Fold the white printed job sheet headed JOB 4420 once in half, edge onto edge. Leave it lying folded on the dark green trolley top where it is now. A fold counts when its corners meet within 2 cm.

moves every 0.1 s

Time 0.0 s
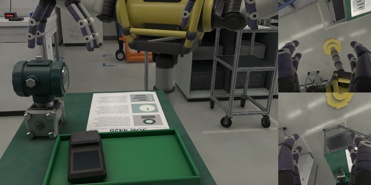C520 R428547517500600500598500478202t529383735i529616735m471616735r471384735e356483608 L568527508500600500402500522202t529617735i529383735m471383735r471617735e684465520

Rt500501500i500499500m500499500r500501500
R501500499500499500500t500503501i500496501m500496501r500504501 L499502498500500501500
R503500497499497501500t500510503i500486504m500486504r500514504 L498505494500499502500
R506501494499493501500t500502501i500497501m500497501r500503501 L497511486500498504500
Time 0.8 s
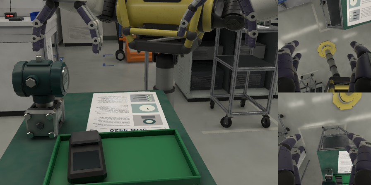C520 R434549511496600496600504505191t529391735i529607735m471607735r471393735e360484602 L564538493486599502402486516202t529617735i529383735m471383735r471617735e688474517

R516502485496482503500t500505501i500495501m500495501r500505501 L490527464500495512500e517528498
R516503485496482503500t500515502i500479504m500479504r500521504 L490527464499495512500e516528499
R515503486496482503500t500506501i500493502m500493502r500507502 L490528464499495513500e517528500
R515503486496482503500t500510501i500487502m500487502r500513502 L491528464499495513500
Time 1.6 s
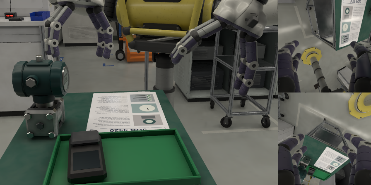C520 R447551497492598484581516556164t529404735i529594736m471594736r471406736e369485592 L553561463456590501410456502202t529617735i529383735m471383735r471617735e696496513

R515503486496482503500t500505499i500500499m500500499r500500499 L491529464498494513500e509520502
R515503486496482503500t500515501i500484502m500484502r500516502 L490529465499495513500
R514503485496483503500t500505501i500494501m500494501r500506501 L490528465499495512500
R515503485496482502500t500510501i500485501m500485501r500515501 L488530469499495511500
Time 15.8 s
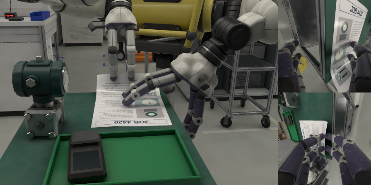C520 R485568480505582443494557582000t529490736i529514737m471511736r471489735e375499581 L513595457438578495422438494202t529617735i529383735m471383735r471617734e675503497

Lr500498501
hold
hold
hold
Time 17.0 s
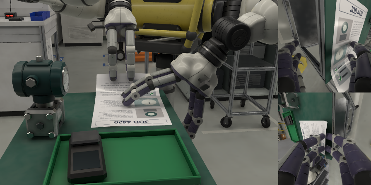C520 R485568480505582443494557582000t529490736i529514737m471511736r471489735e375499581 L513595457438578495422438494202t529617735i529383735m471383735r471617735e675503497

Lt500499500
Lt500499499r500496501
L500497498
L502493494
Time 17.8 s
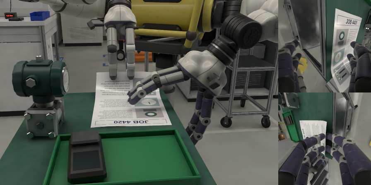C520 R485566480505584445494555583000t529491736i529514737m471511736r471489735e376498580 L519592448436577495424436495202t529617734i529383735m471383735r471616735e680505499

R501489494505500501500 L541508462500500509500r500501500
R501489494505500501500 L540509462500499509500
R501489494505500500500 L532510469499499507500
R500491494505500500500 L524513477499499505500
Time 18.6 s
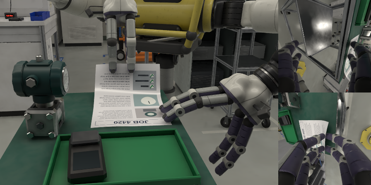C520 R485558475504591459493541591000t529491736i529514737m471511736r471488735e385493576 L539599430426567495433426495202t529617734i529383735m471383735r471618734e693521505

R501493495504500500500
R501495495503500501500 Lt500499501
R500497498
hold
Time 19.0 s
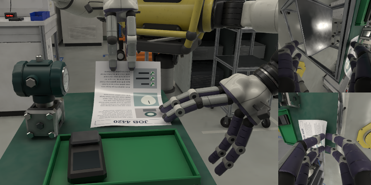C520 R485556473503593464492536593000t529491736i529514737m471511736r471488735e389492574 L539599430426567494434425494202t529618734i529383735m471383735r471617734e693521505

hold
hold
hold
hold
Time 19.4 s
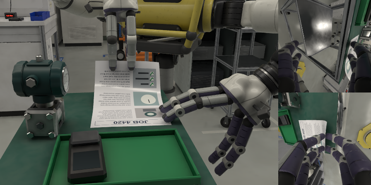C520 R485556474503593463492537593000t529491736i529514737m471511736r471489735e388492574 L539599430426567494434425495202t529617734i529383735m471383735r471617734e693521505

hold
Lt500498501
hold
hold
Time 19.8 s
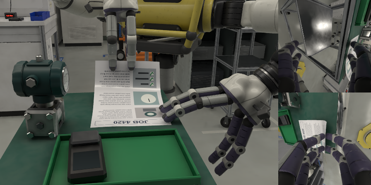C520 R485556474503593463492537593000t529491736i529514737m471511736r471489735e388492574 L539599430426567494434425495202t529617735i529383735m471383735r471617734e693521505

hold
Lt500498500
hold
hold
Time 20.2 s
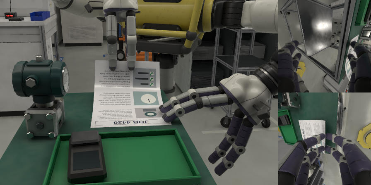C520 R485556474503593463492537593000t529491736i529514737m471511736r471489735e388492574 L538599430426567494434425495202t529617734i529383735m471383735r471617734e693521505

Lt500498501
hold
hold
hold
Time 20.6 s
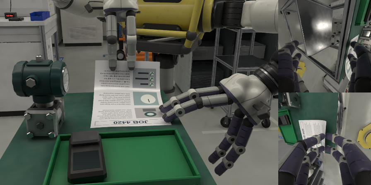C520 R485556474503593463492537593000t529491736i529514737m471511736r471489735e388492574 L539599430426567494434425495202t529617735i529383735m471383735r471617735e693521505

hold
hold
hold
Lt500497501
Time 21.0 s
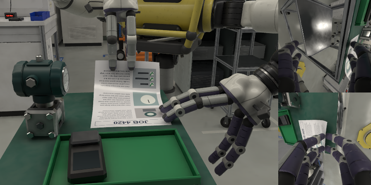C520 R485556474503593463492537593000t529491736i529514737m471511736r471489735e388492574 L539599430426567494434425495202t529617735i529383735m471383735r471617734e693521505

hold
hold
hold
hold
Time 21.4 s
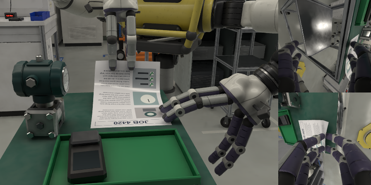C520 R485556474503593463492537593000t529491736i529514737m471511736r471489735e388492574 L538599430426567494434425495202t529617735i529383735m471383735r471617735e693521505

hold
hold
hold
hold
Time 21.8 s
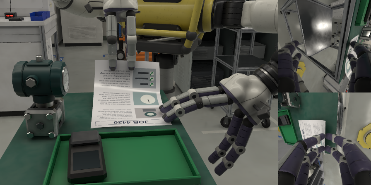C520 R485556474503593463492537593000t529490736i529514736m471511736r471489735e388492574 L538599430426567494434425495202t529617735i529383735m471383735r471617735e693521505

hold
hold
hold
hold
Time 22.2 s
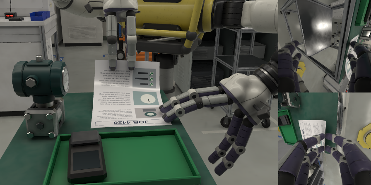C520 R485556474503593463492537593000t529491736i529514736m471511736r471489735e388492574 L538599430426567494434425495202t529617735i529383735m471383735r471617735e693521505

hold
R501496495
R501491488
R502485479501500500500
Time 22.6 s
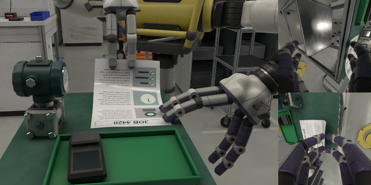C520 R485554471503593463492537593000t529491736i529514736m471511736r471489735e390492573 L539599430426567494434425495202t529617735i529383735m471383735r471617735e693521505

R503482471502500500500
R504483463502500500500
R504487459502501501500
R503494456501501501500
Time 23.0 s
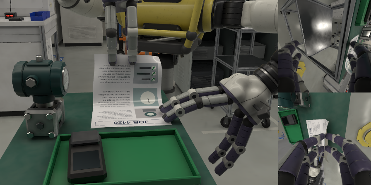C520 R486547457504595469492531595000t529491736i529514737m471511736r471489735e403490567 L539599430426567494434426495202t529617735i529383735m471383735r471617735e693521505

R504501457500500501500
R504509458 L500501500
R504514459497501501500
R503519462
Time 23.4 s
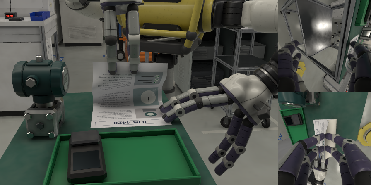C520 R488550440504596473492528596000t529491736i529514737m471511736r471489735e421494559 L539599430426567494434425495202t529617735i529383735m471383735r471617735e693521505

R503522466
R502524472
R502524477495500501500
R501522482
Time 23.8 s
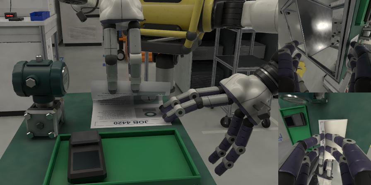C520 R489560428504596472492529595000t529491736i529514737m471511736r471489735e433500555 L539599430426567494434425495202t529617735i529383735m471383735r471617735e693521505

R500518487495501501500i500483493
R501515491t500506496i500488494m500490494r500508496
R501512494t500497498i500498497m500500497r500499499
R500509495t500491499i500504498m500506498r500493500
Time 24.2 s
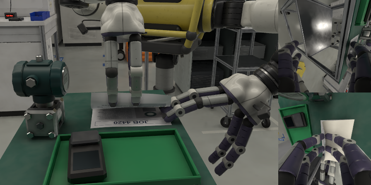C520 R489566423503595468493532595000t529489735i529514736m471513736r471489734e434504554 L539599430426567494434425495202t529617735i529383735m471383735r471617735e693522505

R500508495t500495500i500502499m500503499r500496501
R501509496t500491500i500508500m500509500r500490500
R501509496m500506500r500493500
R501509496t500493500i500507500m500507500r500493500
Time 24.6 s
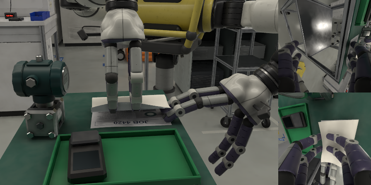C520 R489570422503595468493532594016t529479734i529520734m471520734r471479734e435506553 L539599430426567494434425495202t529617735i529383735m471383735r471617735e693522505

R500508497t500495500i500506500m500506500r500494500
R500508497t500496500i500505500m500505500
R500508497t500496500i500505500m500505500r500495500
R500507497
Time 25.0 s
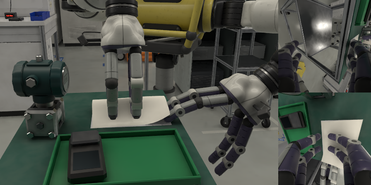C520 R489573420503595468493532594028t529473734i529527734m471527734r471473734e436508553 L539599430426567494434425495202t529617735i529383735m471383735r471617735e693522505

R500505498
R500503499 L502498500
L506496501
L516494503t500498500
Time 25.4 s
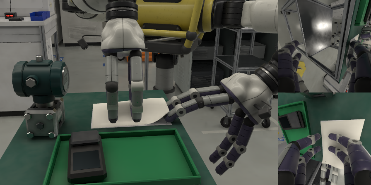C520 R490575420503595468493533594031t529471734i529528734m471528734r471471735e436509553 L540599430426567494433426494202t529615735i529383735m471383735r471617735e694521506

L524493505t500501500e518497515
Rm500501501 L525494505t500502499
L520496504
L510498502
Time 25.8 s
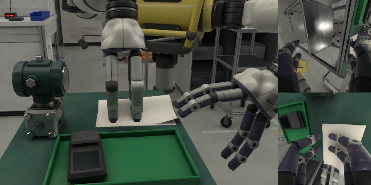C520 R490575420503594467493533594031t529471734i529528734m471528734r471471735e436509553 L549596432426567494433426494202t529616734i529383735m471383735r471617735e701521512

hold
L499500500
hold
hold
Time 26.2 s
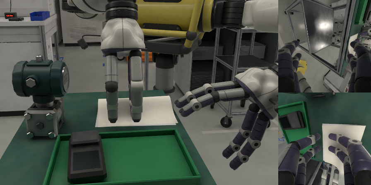C520 R490575420503595467493533594031t529471734i529528734m471528735r471471735e436509553 L550596432426567494433426494202t529616734i529383735m471383735r471617735e701521512

Rm500501500
L500499500
Ri500501501 L501493503500500498500
L501484507500500496500
Rm500502501 L495474513500500493500
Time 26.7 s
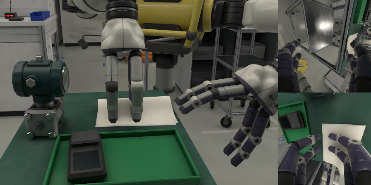C520 R490575420503595468493533594031t529471734i529528734m471528734r471471735e436508553 L550593434428569494431427494202t529616734i529383735m471383735r471617735e702520513

Rm500501500 L488469516501500490500
Ri500502500 L474474517501500489500e476470484
L464486515501501490500e467470478
L466501511501501492500
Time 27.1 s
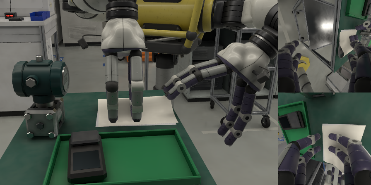C520 R490575420503595468493532594031t529471734i529528734m471529734r471471735e437509553 L541584441437578495422437493202t529616734i529383735m471383735r471617735e694509508

R500500499i500502501 L475511506500501495500
R500499500 L487516503500501498500
R501497500 L495517501
R500496499 L500515500
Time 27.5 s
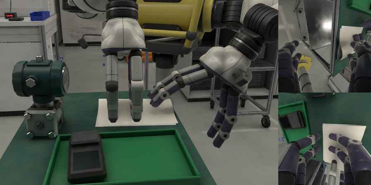C520 R490574420503595468493533594033t529471734i529530735m471529734r471471735e437508553 L534589442442581496419442494202t529616734i529383735m471383735r471617735e686507502

R500495500 L501514501
R500497500i500499499 L500510500
L500507500
L500504500
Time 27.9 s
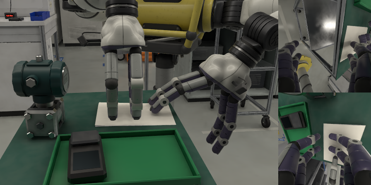C520 R489573420503595467493533594032t529471734i529529734m471529734r471471735e437508553 L534594442441581496419441494202t529616734i529383735m471383735r471617735e686509502

hold
hold
hold
R498496506
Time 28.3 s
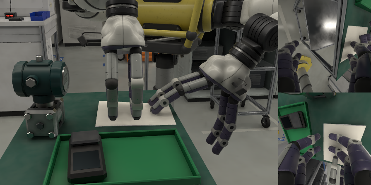C520 R490573420503594467493533594032t529471734i529529734m471529734r471471735e437508553 L534594442441581495420441494202t529617734i529383735m471383735r471617735e686509502

R496492513499500500500
R491487525498500500500
R487487535498499499500
R485492538499499499500
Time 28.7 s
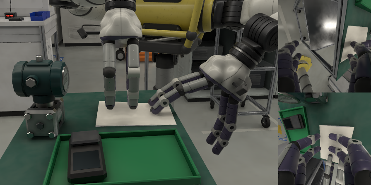C520 R487568429502593463492537593032t529471734i529529734m471529734r471471735e420503557 L535594442441581495420441494202t529617734i529383735m471383735r471617735e687509502

R485500535500499498500
R491508523
R495514512503500499500
R498515505
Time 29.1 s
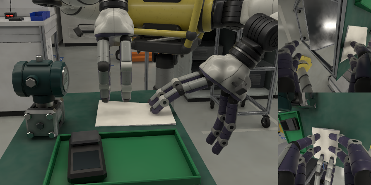C520 R482570439503592461493539592032t529471734i529529734m471529734r471471735e404503562 L534594442441581495420441494202t529617734i529383735m471383735r471617735e687509502

R500512502
R500508500
R500506500
hold
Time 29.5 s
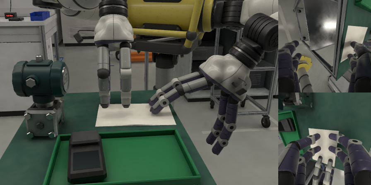C520 R482574440503593463493537593032t529471734i529529734m471529734r471471735e405505562 L534594442441581495420441494202t529617734i529383735m471383735r471617735e686509502

hold
hold
hold
R500498500 L500498500
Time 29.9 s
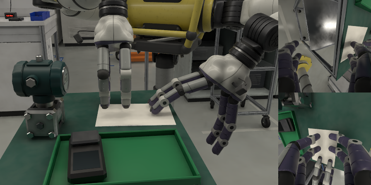C520 R482574440503593463493537593032t529471734i529529734m471529734r471471735e405505562 L534594442441581496420441494202t529617734i529383735m471383735r471617735e686509502

R500494500t500499500i500501500r500499500 L501494500
R500489500 L501488500
R500484500t500498500i500502500m500502500r500498500 L501483500
R500480500t500498500 L503480500e501489503
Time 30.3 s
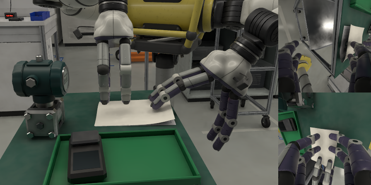C520 R482570440503593463493537593034t529470734i529530734m471530734r471470735e405503562 L535590442441581495420441494202t529617734i529383735m471383735r471617735e687508503

R500477500t500497500i500503500m500504500r500497500 L507478500e504490505
R501476502 L515476500
R502476505t500496500i500504500m500504500r500496500 L524475500
R502476508 L535476500
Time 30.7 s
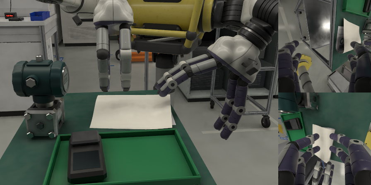C520 R482560441503593463493537593041t529467735i529533734m471534734r471467735e406498563 L541580442441581495420441494202t529617734i529383735m471383735r471617735e692506507

R502476510t500496500i500505500m500504500r500495500 L542477500
R502476511t500497500r500497500e499482506 L542479499
R503477512t500496500i500504500m500504500r500496500e499484506 L536484499
R502478511 L526488499501500499500
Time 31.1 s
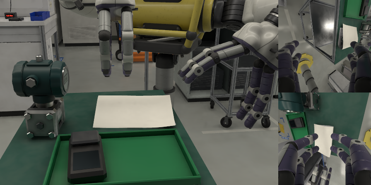C520 R483550446503592462493538592051t529462735i529538734m471538734r471462735e405492565 L558571442441580495420440494202t529617734i529383735m471383735r471617735e703509516

R501482509t500498500i500502500m500502500r500498500 L517492500
R501487505m500501500 L507497500
R500493503m500501500
R501498502
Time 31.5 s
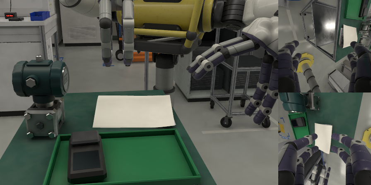C520 R484544449503593463493538592054t529460735i529540734m471540734r471460735e404489567 L562569442441581495420441494202t529617734i529383735m471383735r471617735e705510518

hold
hold
hold
R502503498 L492505498
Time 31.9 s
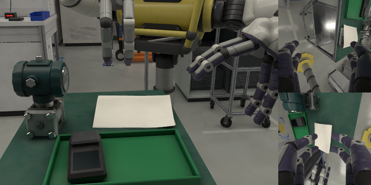C520 R484544449503593463493537593054t529460735i529540734m471540734r471460735e405488567 L562569442441581495419441493202t529617734i529383735m471383735r471617735e705509518

R505505497 L482510497e488492490
R509510494 L469519494
R513513493 L461524493
R515515493 L463529496
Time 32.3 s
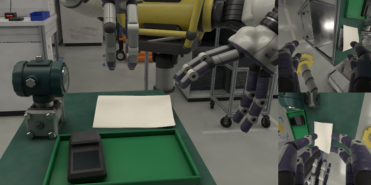C520 R488548447503593464493536593054t529460735i529540734m471540734r471460735e408490564 L550576440442581496419442493202t529617734i529383735m471383735r471617735e697507510

R515514492 L472528498
R515513493 L484523504
R516513493 L493520509
R515514492 L498516510
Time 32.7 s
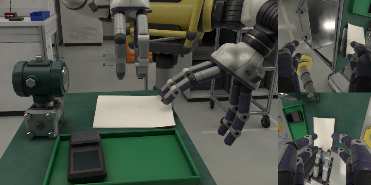C520 R494554444503593464493536593054t529460735i529540734m471540734r471460735e414493561 L542587441442581496419442493202t529617734i529383735m471383735r471617735e691508506

R514515492 L500515510
R512516494 L500514508e503502502
R509515495 L500513506
R505515497 L500510503
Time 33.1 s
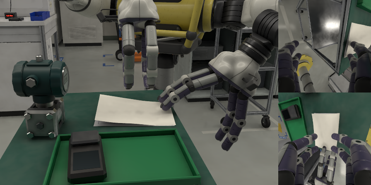C520 R499560441503593464493536593054t529460735i529540734m471540734r471460735e419496559 L542593444441581495419441494202t529617734i529383735m471383735r471617735e693509507

R503517500 L501508501
R502518500 L500504500
R500517500
R500516501 L500501500
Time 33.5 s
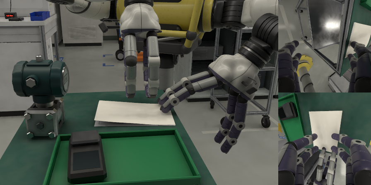C520 R500567440503593463493537593054t529460735i529540734m471540734r471460735e419500558 L542595445441581495420441494202t529617734i529383735m471383735r471617734e693510507

R500515501 Lt500500501
R500512500
R500509500 Lt500499501
hold
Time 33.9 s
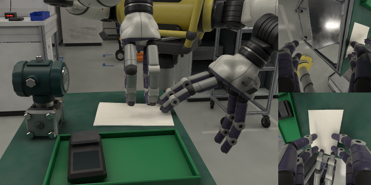C520 R500573441503593463493537593054t529460735i529540734m471540734r471460735e417503558 L542595445441580495420441493202t529618735i529383735m471383735r471618734e693511507

R499501500 Lr500498500
hold
Lt500498500
hold
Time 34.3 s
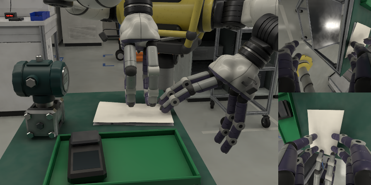C520 R500573441503593463493537593054t529460735i529540734m471540734r471460735e417503558 L542595445441580495420441494202t529618735i529383735m471383735r471617734e693511507

Lr500499501
Lt500498501
hold
Lr500498501
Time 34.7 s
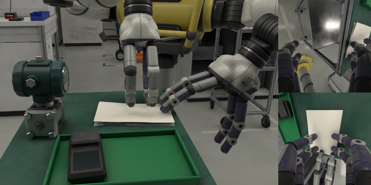C520 R500573441503593463493537593054t529460735i529540734m471540734r471460735e417503558 L542595445441580495420441494202t529617734i529383735m471383735r471617734e693511507

hold
hold
L500502500
R500501501 L500503500
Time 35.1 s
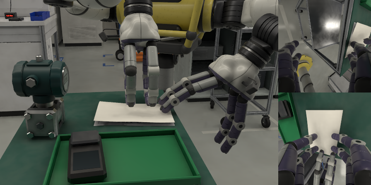C520 R500573441503593463493537593054t529460735i529540734m471540734r471460735e417503558 L542595445441580495420440494202t529617735i529383735m471383735r471617734e693511507

L500504500
R499502501 L500504500
R497502500 L500504500t500497501r500497501
R495503500
